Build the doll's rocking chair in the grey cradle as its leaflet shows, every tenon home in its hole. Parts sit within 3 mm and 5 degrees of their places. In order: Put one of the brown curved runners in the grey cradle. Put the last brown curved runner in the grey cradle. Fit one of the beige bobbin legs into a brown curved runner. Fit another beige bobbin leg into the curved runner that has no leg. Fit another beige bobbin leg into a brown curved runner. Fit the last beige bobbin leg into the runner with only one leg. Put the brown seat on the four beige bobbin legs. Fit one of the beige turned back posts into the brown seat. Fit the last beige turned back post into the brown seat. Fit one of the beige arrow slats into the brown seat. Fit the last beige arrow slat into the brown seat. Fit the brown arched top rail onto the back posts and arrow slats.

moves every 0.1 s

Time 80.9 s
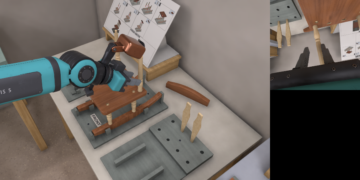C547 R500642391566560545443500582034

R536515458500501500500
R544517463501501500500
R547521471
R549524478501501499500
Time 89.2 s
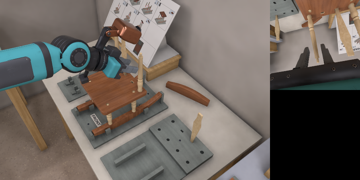C547 R500631393568558545445500583034

R540512453
R542518458
R544526464
R545531470
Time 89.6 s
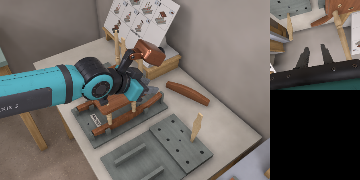C547 R515637377567558545445500583034

R545534474
R545535476
R545536477
R545536478
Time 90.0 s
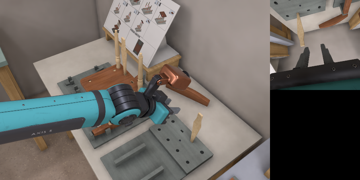C547 R533651368567559545445500583034

R545533484
R543528491
R539520504
R534513512
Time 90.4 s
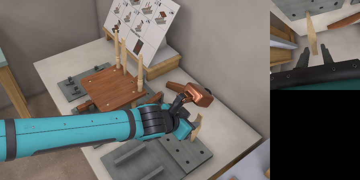C547 R549662365567559545445500583034

R527506516
R520503514
R511500508
hold
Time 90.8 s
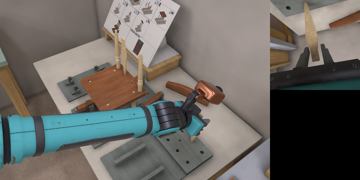C547 R558665370568559545445500583034

R500498500
hold
hold
R499499499500500500466
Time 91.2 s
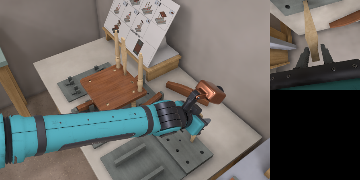C547 R558665370568558545445500584034

hold
hold
hold
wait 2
R499486500
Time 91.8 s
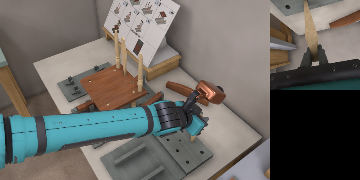C547 R558665370568559545445500584018

R498474500
R494459499
R487452499
R475451498
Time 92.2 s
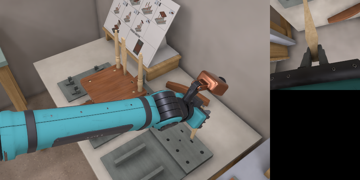C547 R557653370568559545445500584017

R463454498
R453458497
R448460497
R446461499
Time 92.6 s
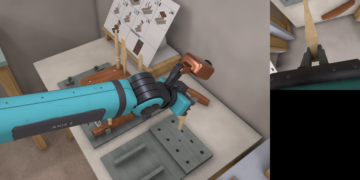C547 R541638369568558545445500584017

R445464503
R445469512
R446474522
R450481533
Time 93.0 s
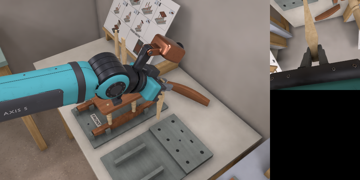C547 R521626373568558545445500584017

R454487541
R457493547
R459496550
R460496551
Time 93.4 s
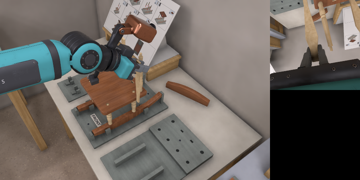C547 R506623390568559544445500584017

R463496551
R480498548
R499500544
R514501533
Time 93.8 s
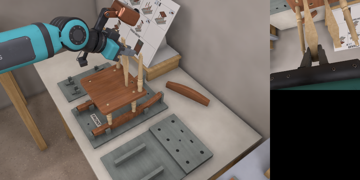C547 R498623408568559544445500584017

R516501521
R511499509
hold
hold
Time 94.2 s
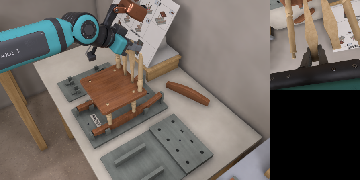C547 R502624413568559545445500584017

hold
R499498499
hold
R499500499
R498502499
R498504499
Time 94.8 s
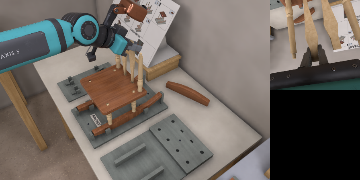C547 R502624413568559545445500584017

R498504499
R499504499
R499504500
R499504500
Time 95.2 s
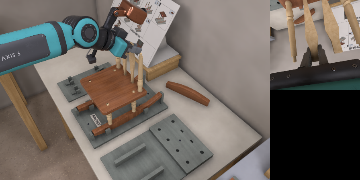C547 R502626413568559545445500584017

R499505500
R499504499
R499504499
hold
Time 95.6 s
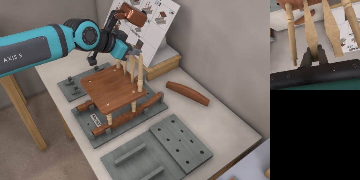C547 R502628413568559545445500584017

hold
hold
R499499500499500499517
R499498500
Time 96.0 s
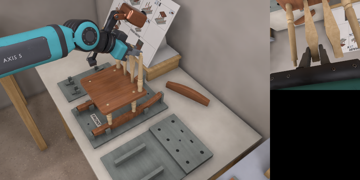C547 R502628413568558545445500584033

hold
R498497499500500500500
hold
hold
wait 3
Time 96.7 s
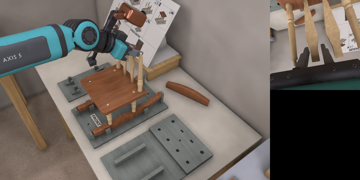C547 R502628413568558544445501584034

R489497493
R479496486
R470494477500499500500
R469496473500497500500
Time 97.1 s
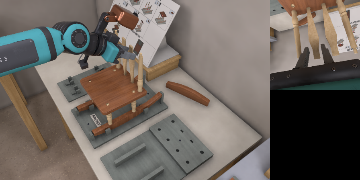C547 R495627408568558545444501583034

R479498475500494500500
R491499479500493500500
R501501484499492501500
R504500487499492501500
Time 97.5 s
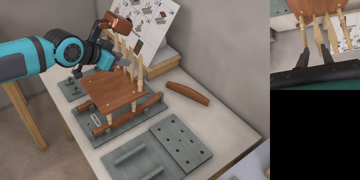C547 R492628400563559551437501578034

R505500487499492501500
R505500488500492500500
R505500487500492500500
R506500487500492500500
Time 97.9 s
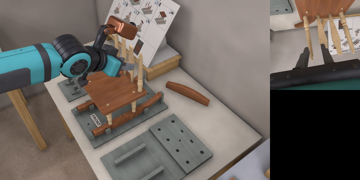C547 R494628396557559557429501571034

R506499487500492500500
R506499486500492500500
R506500485499491501500
R508501483499490501500
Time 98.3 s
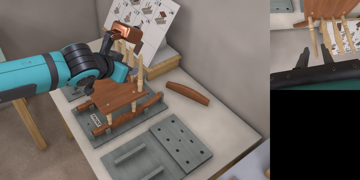C547 R497629391550560562422501563034

R509501482499488501500
R509501480500487500500
R510501476500485500500
R512501474500483500500
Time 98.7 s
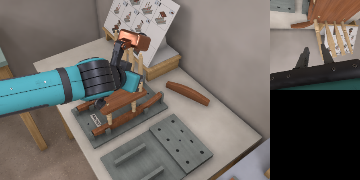C547 R501630383539561570412501548034

R514501471499482501500
R513501472499482501500
R510501476499486501500
R507500483500490500500
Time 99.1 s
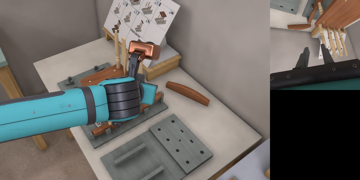C547 R506630373523562575404500529034

R503500490500494500500
hold
hold
hold
B501499500
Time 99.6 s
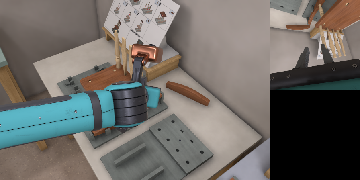C547 R507631372520561576403500525034

B508495500
B521488500
B534481500
B542476500
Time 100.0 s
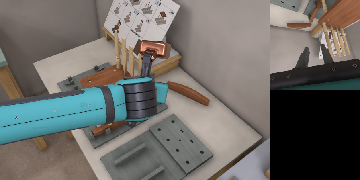C547 R514631377520561576403500525034

B544475500
B540477500
B530483500
B515491500
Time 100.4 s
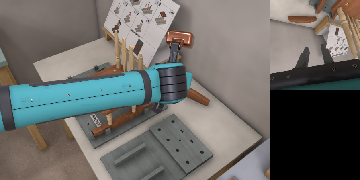C547 R531631388520562576403500525034

hold
hold
hold
hold
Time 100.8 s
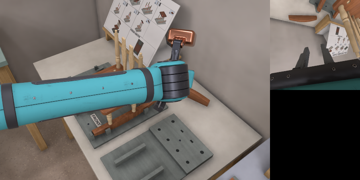C547 R531631388520561576403500525034

hold
hold
R501505504500496500512
R505512510499492499500
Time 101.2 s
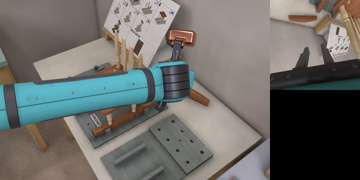C547 R531631388519561576403500524037

R509522518499487499500
R511528523499483499500
R513532526499480499500
R514534527499479499500
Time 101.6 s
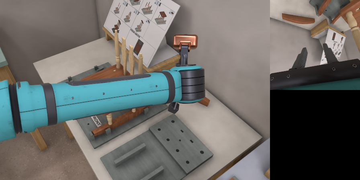C547 R536641396505563578400502504046

R513534527499479499500
R513533526499479499500
R513533526499479498500
R514534525499479498500
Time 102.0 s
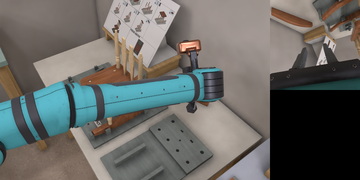C547 R541654406485564575403504477046

R514534525498479499500
R515534525498479499500
R514534525499479499500
R514534525499479499500
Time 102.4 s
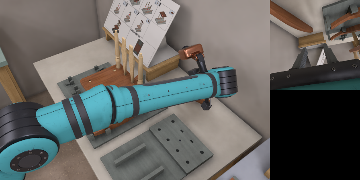C547 R547668416467566567412505452046

R514534525499479499500
R515533524498479499500
R514532522499480499500
R512528520499482499500
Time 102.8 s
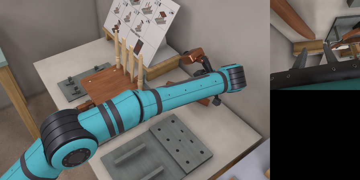C547 R553681425451568554429505430046

R508521516499487499500
R505513510499491499500
R502505504500495500500
hold
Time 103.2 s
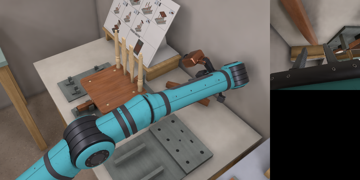C547 R556687429445570546439505421046

hold
hold
R499498500
hold
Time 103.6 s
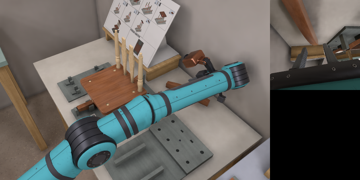C547 R556687429445569546439505421046

R498499501
R496505505
R494513510
R495521510
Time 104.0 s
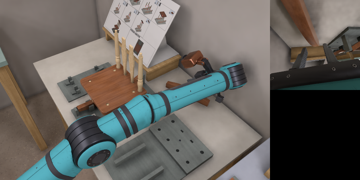C547 R555691432445569547439505421046

R496526507
R498524503
R498519501
R498510500
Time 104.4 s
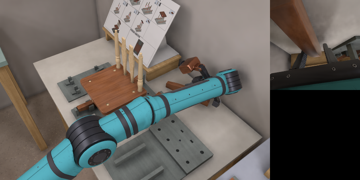C547 R555700433445569546439505421046

hold
R499499499
hold
hold
R499498500500501500460
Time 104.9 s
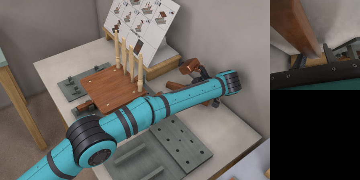C547 R555700433445569547439505421046

R499498500500501500460
R499498500500500500460
R499498499500500499476
hold
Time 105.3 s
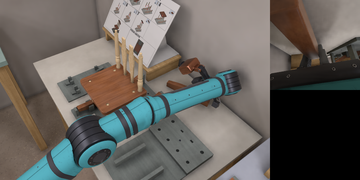C547 R555700433445569547439505421020

hold
R498499500500500500500
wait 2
R498488499
R498475499
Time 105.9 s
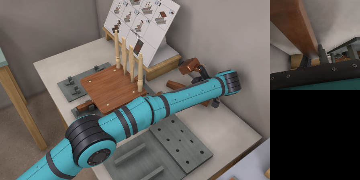C547 R555700433445569547439505421020

R495458497
R491447496500501500500
R485441495500502500500
R480440494500503500500
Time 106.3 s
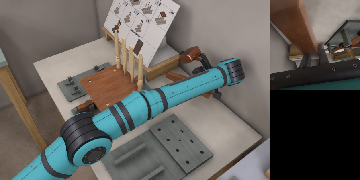C547 R552683432446569547438505422020

R475442493500504500500
R472443492500505500500
R471444491500506501500
R471445491499506501500
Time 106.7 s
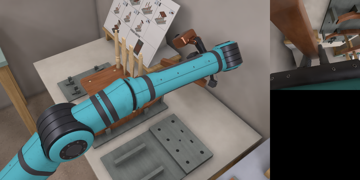C547 R542662430448569551433504426020

R471445491499506501500
R470445491499505500500
R469445491500505500500
R470445491500505500500
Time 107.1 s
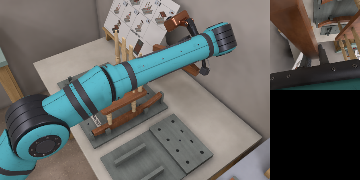C547 R532642427451569553428503431020

R470445491500506500500
R469445491500506500500
R465448491500506501500
R461453491499506501500
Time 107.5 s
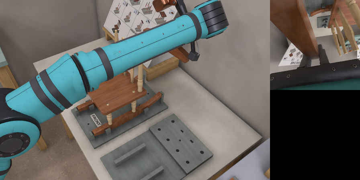C547 R521623423455569557423502437020

R453463492499506501500
R447474493499506500500
R445486494500505500500
R449495494500505500500
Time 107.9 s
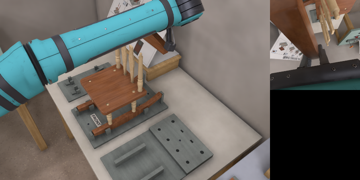C547 R502613421459569559418501443020

R459500496
R471501497499503500500
R484500498
hold
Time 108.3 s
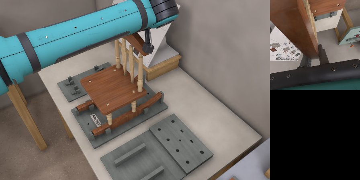C547 R491613420461569561416500446020

hold
hold
R498499499
R497501499
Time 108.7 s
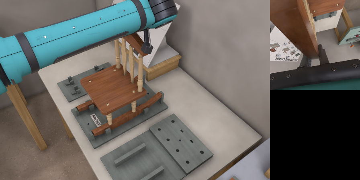C547 R490614420461570561416500446020

R497504499501499501500
R498505500
R499505500
R499504500
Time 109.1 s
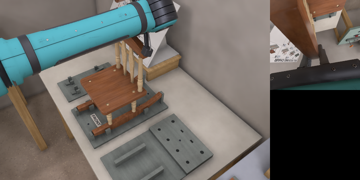C547 R490616420460569561416500445020

R498504499
R498505499
R499505499
R499505500
